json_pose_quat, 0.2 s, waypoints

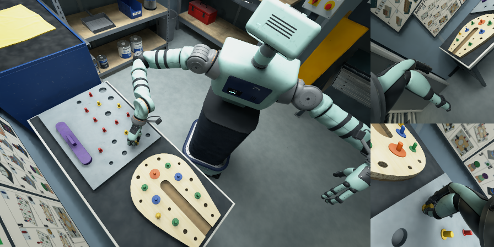R 458 -389 40, 0 0 -100, 98 -19 0, 5, tips 12 28 105, 18 46 106, 3 46 105. L 459 305 322, 0 0 -100, -91 42 0, 81, tips 13 10 103, 18 -89 104, 3 -90 105. Base. Camera 743 -134 794, -54 -8 -84, -34 93 13
{"right": {"position": [0.458, -0.389, 0.040], "rotation": [0.000, -0.772, -0.636, 0.002], "gripper": 0.005, "thumb": [0.012, 0.028, 0.105], "index": [0.018, 0.046, 0.106], "middle": [0.003, 0.046, 0.105]}, "left": {"position": [0.459, 0.305, 0.322], "rotation": [0.001, 0.538, -0.843, 0.000], "gripper": 0.081, "thumb": [0.013, 0.010, 0.103], "index": [0.018, -0.089, 0.104], "middle": [0.003, -0.090, 0.105]}, "base": [0.000, 0.000, 0.000]}

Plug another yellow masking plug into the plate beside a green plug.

{"right": {"position": [0.458, -0.389, 0.042], "gripper": 0.000, "thumb": [0.014, 0.035, 0.103], "index": [0.018, 0.040, 0.104], "middle": [0.004, 0.044, 0.104]}, "left": {"position": [0.459, 0.305, 0.323]}}
